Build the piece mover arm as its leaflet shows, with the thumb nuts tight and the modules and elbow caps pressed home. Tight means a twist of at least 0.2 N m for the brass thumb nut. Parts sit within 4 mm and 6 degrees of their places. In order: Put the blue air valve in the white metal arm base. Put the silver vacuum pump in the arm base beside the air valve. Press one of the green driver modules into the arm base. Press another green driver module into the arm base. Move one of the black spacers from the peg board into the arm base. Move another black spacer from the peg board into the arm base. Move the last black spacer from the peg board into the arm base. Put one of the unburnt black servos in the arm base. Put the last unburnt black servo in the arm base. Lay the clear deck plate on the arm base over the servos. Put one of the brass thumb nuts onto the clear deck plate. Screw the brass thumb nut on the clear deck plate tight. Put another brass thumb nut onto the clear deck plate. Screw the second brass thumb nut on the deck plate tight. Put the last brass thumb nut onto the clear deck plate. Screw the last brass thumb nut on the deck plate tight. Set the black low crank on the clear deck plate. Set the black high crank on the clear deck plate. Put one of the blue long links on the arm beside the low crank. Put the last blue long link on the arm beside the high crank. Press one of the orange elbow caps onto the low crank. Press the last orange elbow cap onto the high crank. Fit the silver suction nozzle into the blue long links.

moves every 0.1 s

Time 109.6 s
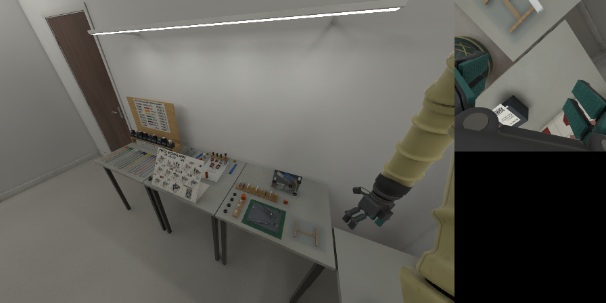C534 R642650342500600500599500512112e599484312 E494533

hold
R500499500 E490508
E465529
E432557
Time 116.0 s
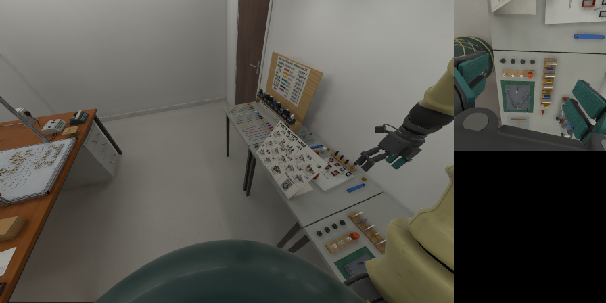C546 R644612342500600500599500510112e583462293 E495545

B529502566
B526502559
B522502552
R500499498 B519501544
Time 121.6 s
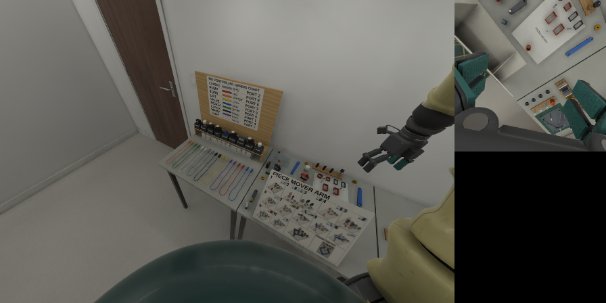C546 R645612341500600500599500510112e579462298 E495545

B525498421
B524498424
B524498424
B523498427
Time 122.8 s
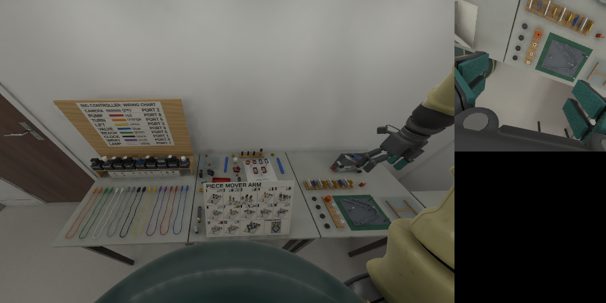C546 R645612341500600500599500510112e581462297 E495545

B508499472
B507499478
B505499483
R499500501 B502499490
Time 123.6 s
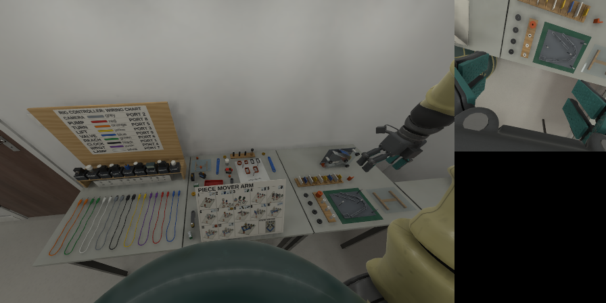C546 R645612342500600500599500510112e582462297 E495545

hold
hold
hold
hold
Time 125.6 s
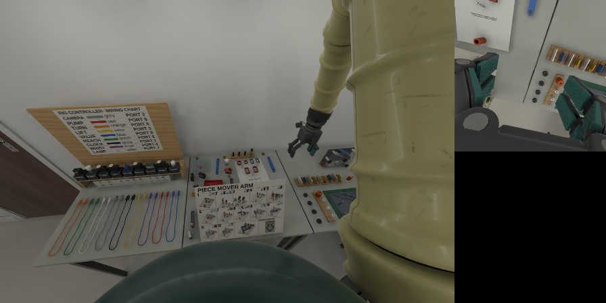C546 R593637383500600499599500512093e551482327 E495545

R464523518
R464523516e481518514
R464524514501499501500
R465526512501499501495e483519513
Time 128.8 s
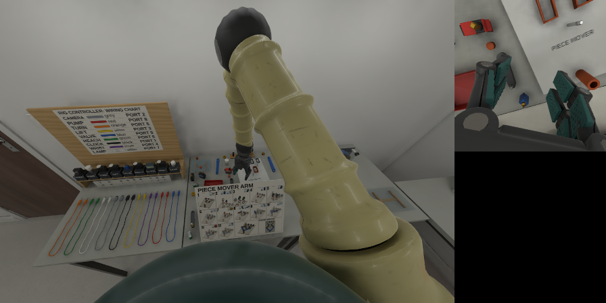C546 R520685384500600500586500449061e508515341 E495545

R481506483500517500500e494500497
R482506483500518500500
R482506484500517500500e493501497
R482506484500516500496
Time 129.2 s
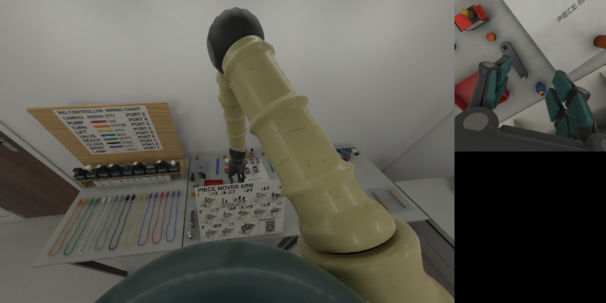C546 R513687378501600500571500430061e504516340 E495545

R483505486500515501500e495501498
R486504489500513501500e498501500
R490503492499509500500
R494503495499506500500
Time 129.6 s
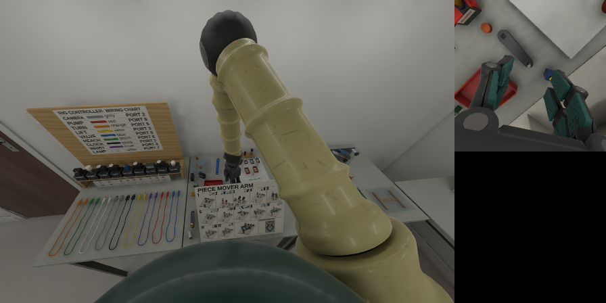C546 R507690372500600500556500417057e501516338 E495545

R496501497
R499500499500501500503
R500500500500500500503
R500500500500500500503
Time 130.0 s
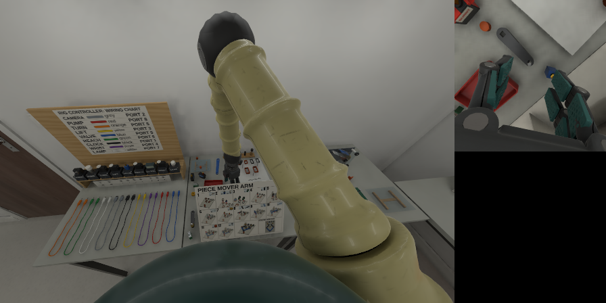C546 R506690372500600500554500416060e499517338 E495545

R500500500500500500496
hold
hold
hold
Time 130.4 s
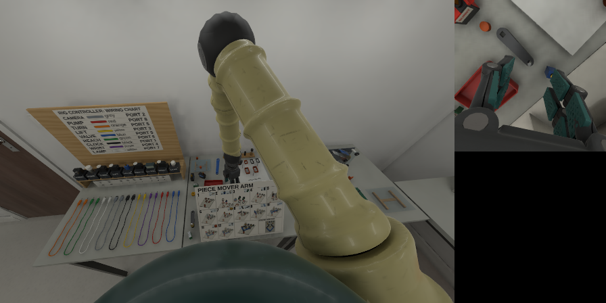C546 R506690372500600500554500416056e500517338 E495545

R504505492500499500494
R508510485501499500488
R511512483501499501500
R511511485500499501497
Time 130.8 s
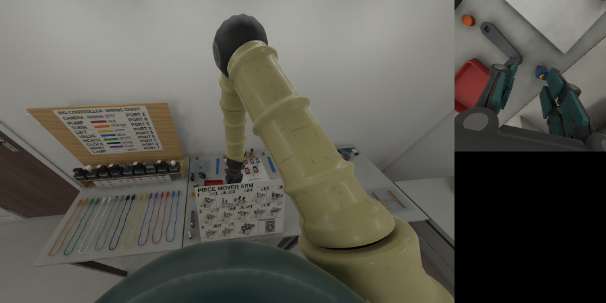C546 R509693367500600500555501417044e507518342 E495545

R509510487500499500500
R505508489
R503504493
hold
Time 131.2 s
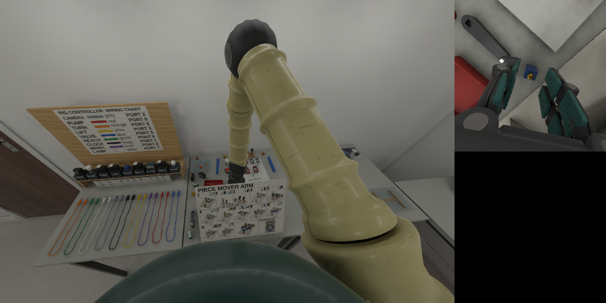C546 R512697362500600501556501417040e513520346 E495545

hold
hold
R499506500500500500503
R499513500500500500497
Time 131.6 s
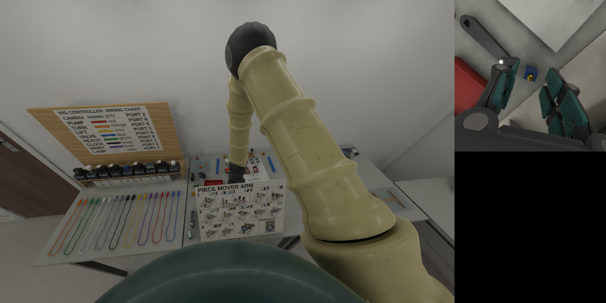C546 R512699362500600501556501417044e513521347 E495545

R500515500
R500513500499500500493
R500510500
R500508499
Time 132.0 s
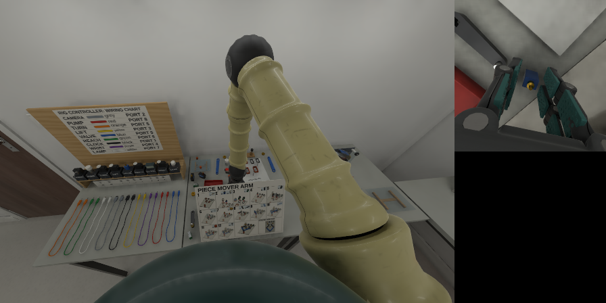C546 R512704362500600499556500417036e513527349 E495545

R500505500
hold
hold
hold
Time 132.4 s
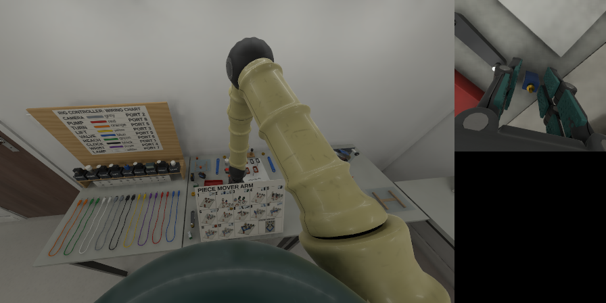C546 R512705362500600500556500417036e514528350 E495545

hold
R500500500500501500464
hold
hold
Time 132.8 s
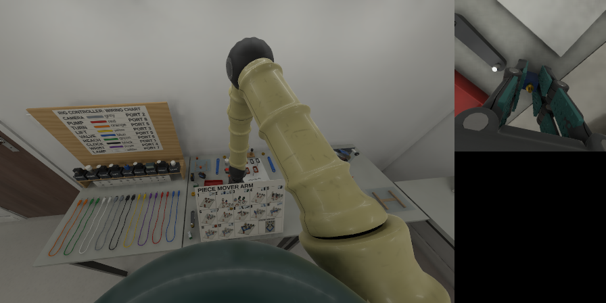C546 R512705362500600500555500417019e514528350 E495545

hold
hold
hold
R500490501500501500500
R500480503500502500500
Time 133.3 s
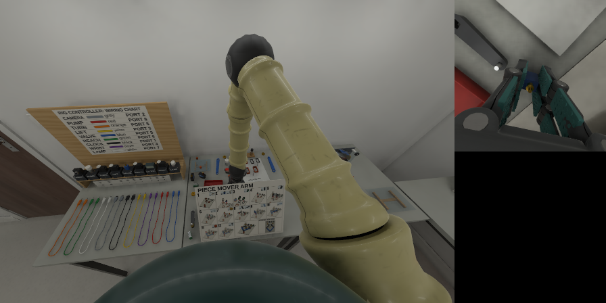C546 R512702363500600500554500416019e513526349 E495545

R501470510500504500500
R504466518500505499500
R508472528500506499500
R512482537500506500500
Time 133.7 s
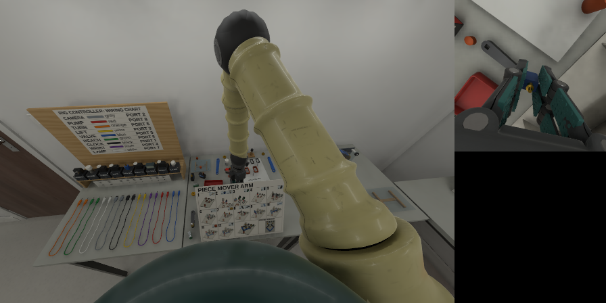C546 R515690373500600500547500412019e508516342 E495545

R514492541500506500500e499504501
R515498541500506500500e506509507
R514499542500506500500e508511510
R513498542501506500500e512511511
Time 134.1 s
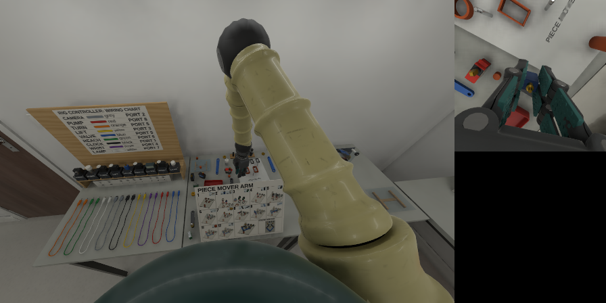C546 R521688391500600499539499408019e509520344 E495545

R514499542501506500500
R515499542501506500500
R514499542501506500500
R512500542501505499500
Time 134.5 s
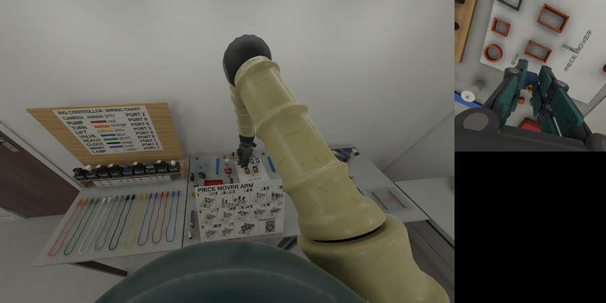C546 R527688410500600500530500405019e512526348 E495545

R512503541501505499500
R513507540501506500500
R512513533501505500500
R509518524501504500500
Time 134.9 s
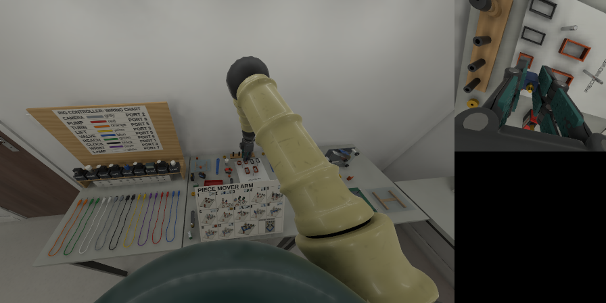C546 R532692426500600499523499403019e513538353 E495545

R505517514501503500500
R502512506501502500500
R500506501
hold
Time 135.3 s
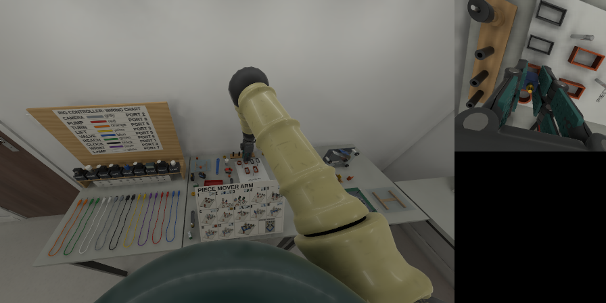C546 R533697429500600500520500402019e515545356 E495545

hold
hold
hold
R501503500
R502506499499501500500
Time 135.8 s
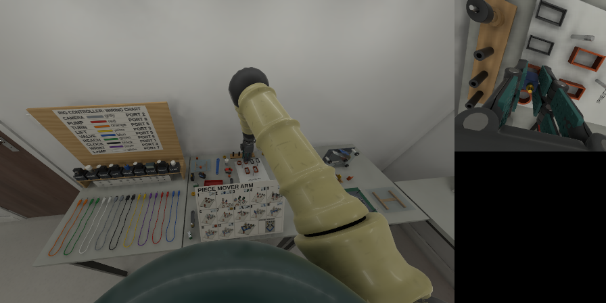C546 R533698429500600500520500402019e515545356 E495545

R502506499
R501504499
R500502499
hold
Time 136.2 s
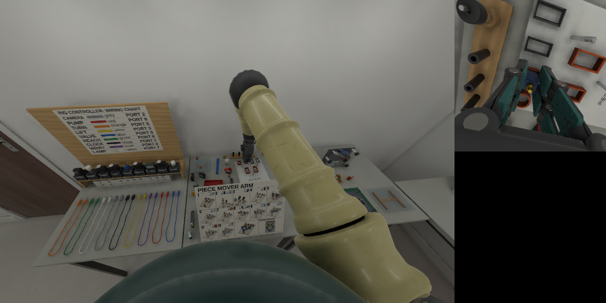C546 R533699429500600499520499402019e516547357 E495545

hold
hold
R500501500
hold
R500502499
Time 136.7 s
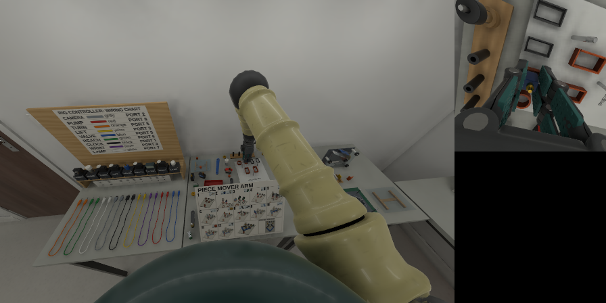C546 R533700429500600499520499402019e516547357 E495545

R500502500
R500503500
R500503500501500500500
R500503500
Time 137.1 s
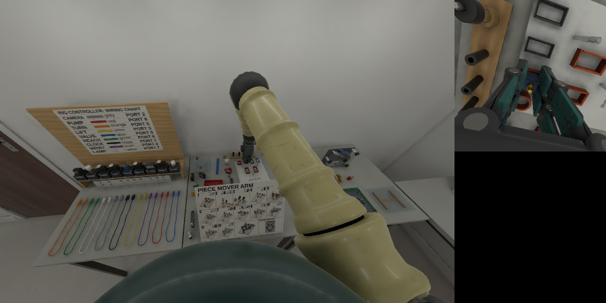C546 R533701428500600500520500402019e516548357 E495545

R499503500
R499503500
R500502500
R500501500
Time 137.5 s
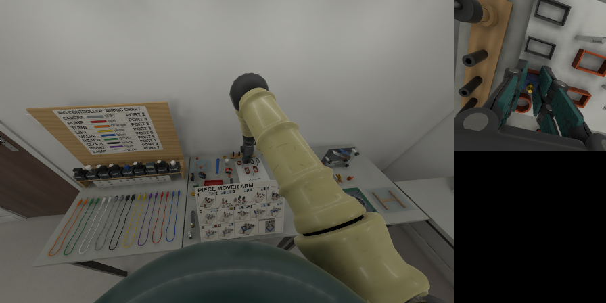C546 R533702429500600500520500402019e516549357 E495545

R500502500
R500503500
hold
hold
R500500500
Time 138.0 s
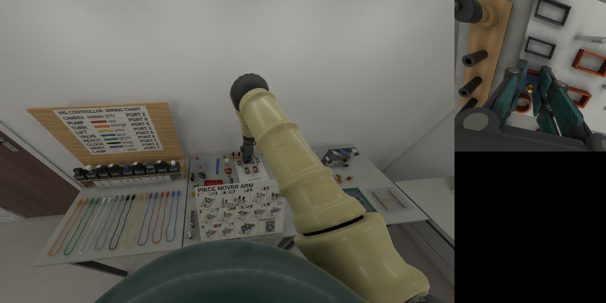C546 R533703429500600500520500402019e516549358 E495545

hold
hold
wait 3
R500501500
R500503500
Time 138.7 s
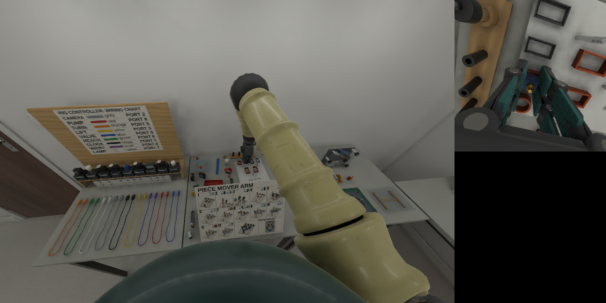C546 R533703429500600500520500402019e516549358 E495545

R500505500
R500506500
R500507500
hold
R500508500
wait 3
R500505500
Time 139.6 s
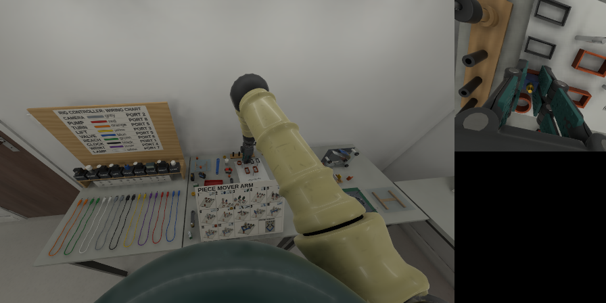C546 R533703429500600500520500402019e516550358 E495545

R500503500500500500517
hold
hold
hold
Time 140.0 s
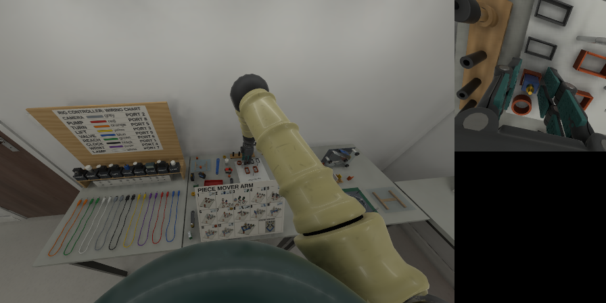C546 R533703428500600500520500402036e516550357 E495545

R499498499
hold
R500499500
R500495500
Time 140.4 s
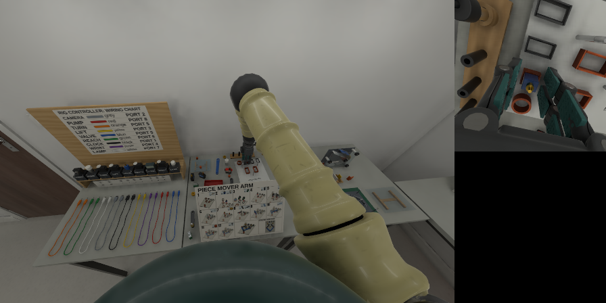C546 R533703428500600500520500402036e516549357 E495545

R500490499
R500484500
R501482500
R501489500
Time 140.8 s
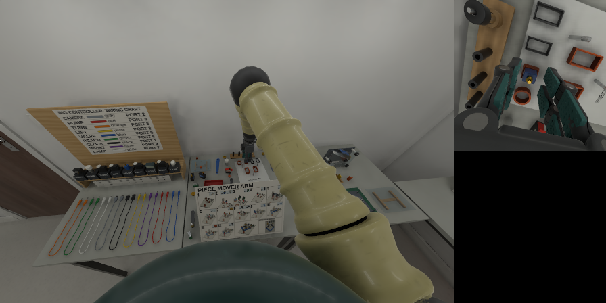C546 R533696429500600501520501402036e516544356 E495545

R500496500
hold
hold
R499492499500500500504
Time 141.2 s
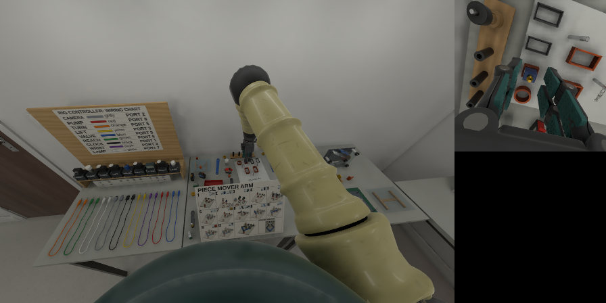C546 R533696428500600500520500402036e516544356 E495545

R497482499
R486475498
R474474497e493477491
R464483496e499482493
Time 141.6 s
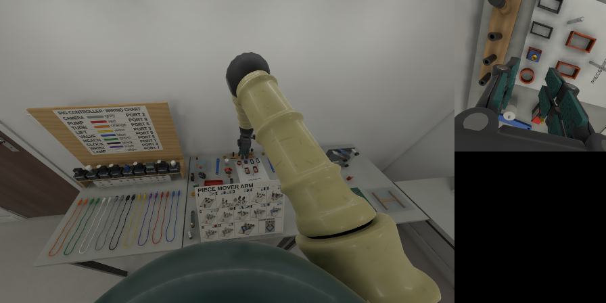C546 R527687428500600501520501402040e513536353 E495545

R459493496500500500505e498490496
R457500496e494497497
R458500497e494499498
R462503496e495503499
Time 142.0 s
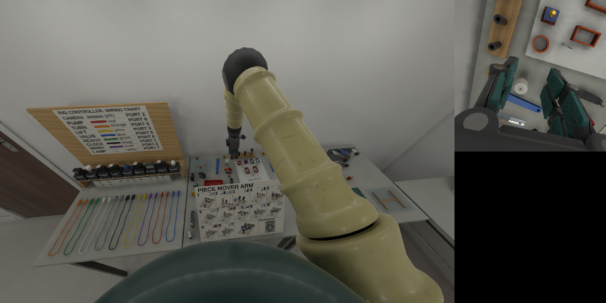C546 R509685426500600501520500402045e511533351 E495545

R469504497499501500503e498505501
R478506497
R485505498500500501500e500503501
hold
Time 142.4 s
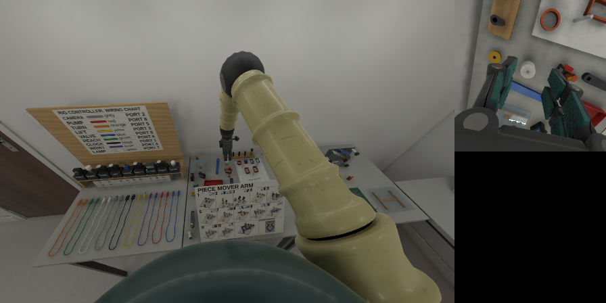C546 R498687424500600500519500402048e510535351 E495545

R498500500
hold
R500500500
hold
hold
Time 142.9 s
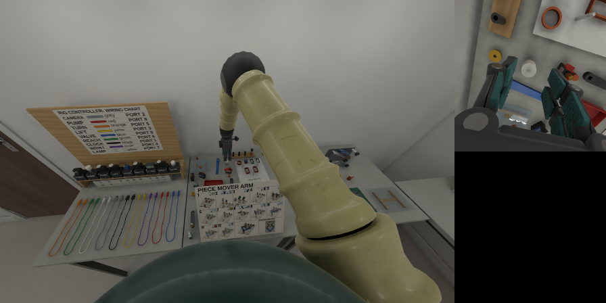C546 R498687424500600500519500402048e510535351 E495545

R500509501500500500503
R500519502500500500495
R500525502
R500524501500499499491
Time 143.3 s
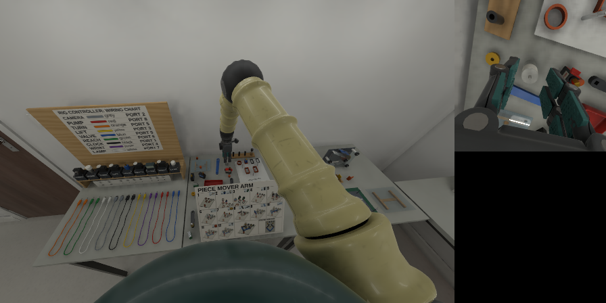C546 R498694425500600500519500402043e510541353 E495545

R500519499
R500514499501500500500
R500508500
hold
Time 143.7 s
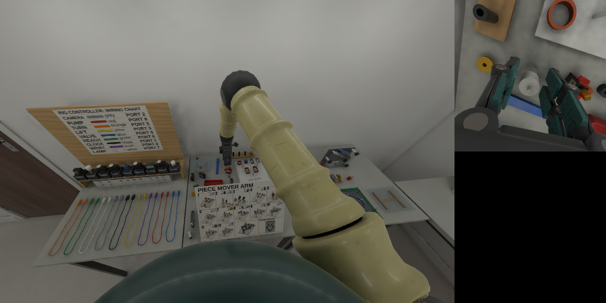C546 R498701425500600500520500402042e509547354 E495545

hold
hold
hold
R500500499500500500460
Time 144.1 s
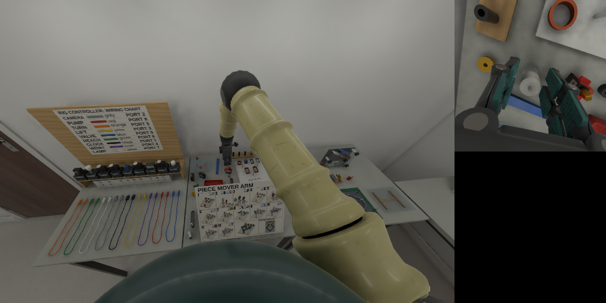C546 R498701425500600500520500402042e509547354 E495545

R500500499500500500460
R500500500500500500460
hold
hold
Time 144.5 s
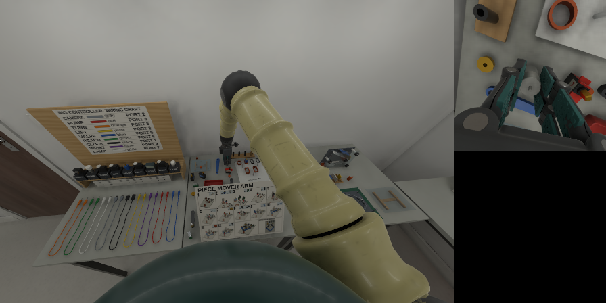C546 R498701425500600500520500402023e509547354 E495545

hold
R500492500
R501483500
R505474500
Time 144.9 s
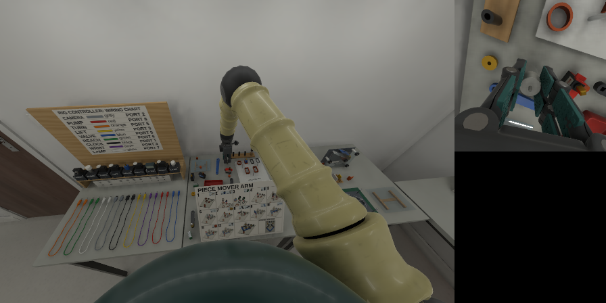C546 R499696425500600500520500402023e509543353 E495545

R512472499
R522479501
R531490501
R535497501
